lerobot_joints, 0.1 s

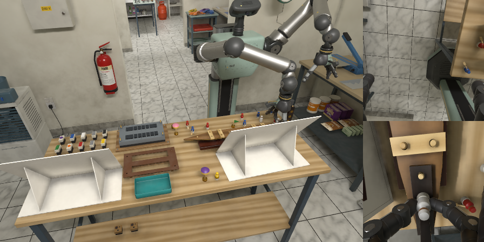R joints 114 -7 -118 78 -65 32 -3, 531 77 91, -3 0 -100, -100 2 3, 11, tips 0 -15 144, 23 85 142, 0 14 146, -23 87 141. L joints -6 142 17 121 -61 45 -125, 418 344 266, 0 0 -100, 0 -100 0, 126, tips 0 76 145, 23 -102 129, 0 -74 147, -23 -102 129. Torso joints 679. Base. Camera 1442 -634 850, -80 15 -58, 20 98 -3
{"right_j1.pos": 114.5, "right_j2.pos": -7.0, "right_j3.pos": -118.0, "right_j4.pos": 77.5, "right_j5.pos": -64.7, "right_j6.pos": 31.8, "right_j7.pos": -3.5, "right_grip.pos": 9, "right_thumb_x.pos": 0.0, "right_thumb_y.pos": -15.1, "right_thumb_z.pos": 144.1, "right_index_x.pos": 23.0, "right_index_y.pos": 85.5, "right_index_z.pos": 142.3, "right_middle_x.pos": 0.0, "right_middle_y.pos": 13.5, "right_middle_z.pos": 145.9, "right_ring_x.pos": -23.0, "right_ring_y.pos": 86.9, "right_ring_z.pos": 141.4, "left_j1.pos": -6.3, "left_j2.pos": 141.8, "left_j3.pos": 17.4, "left_j4.pos": 121.1, "left_j5.pos": -61.4, "left_j6.pos": 45.1, "left_j7.pos": -125.3, "left_grip.pos": 100, "left_thumb_x.pos": 0.0, "left_thumb_y.pos": 75.5, "left_thumb_z.pos": 145.0, "left_index_x.pos": 23.0, "left_index_y.pos": -102.4, "left_index_z.pos": 129.2, "left_middle_x.pos": 0.0, "left_middle_y.pos": -74.1, "left_middle_z.pos": 146.5, "left_ring_x.pos": -23.0, "left_ring_y.pos": -102.4, "left_ring_z.pos": 129.2, "t1.pos": 678.7, "forward.pos": 0.0, "left.pos": 0.0, "turn_left.pos": 0.0}

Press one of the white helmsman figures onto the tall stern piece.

{"right_j1.pos": 114.6, "right_j2.pos": -7.0, "right_j3.pos": -117.9, "right_j4.pos": 77.7, "right_j5.pos": -64.7, "right_j6.pos": 31.7, "right_j7.pos": -3.4, "right_grip.pos": 0, "right_thumb_x.pos": 0.0, "right_thumb_y.pos": -15.1, "right_thumb_z.pos": 144.1, "right_index_x.pos": 23.0, "right_index_y.pos": 87.0, "right_index_z.pos": 141.7, "right_middle_x.pos": 0.0, "right_middle_y.pos": 13.6, "right_middle_z.pos": 146.0, "right_ring_x.pos": -23.0, "right_ring_y.pos": 87.9, "right_ring_z.pos": 140.9, "left_j1.pos": -6.3, "left_j2.pos": 141.8, "left_j3.pos": 17.4, "left_j4.pos": 121.2, "left_j5.pos": -61.4, "left_j6.pos": 45.1, "left_j7.pos": -125.3, "left_grip.pos": 100, "left_thumb_x.pos": 0.0, "left_thumb_y.pos": 75.7, "left_thumb_z.pos": 144.9, "left_index_x.pos": 23.0, "left_index_y.pos": -103.1, "left_index_z.pos": 128.7, "left_middle_x.pos": 0.0, "left_middle_y.pos": -74.1, "left_middle_z.pos": 146.5, "left_ring_x.pos": -23.0, "left_ring_y.pos": -103.1, "left_ring_z.pos": 128.7, "t1.pos": 678.8, "forward.pos": 0.0, "left.pos": -0.1, "turn_left.pos": 0.0}
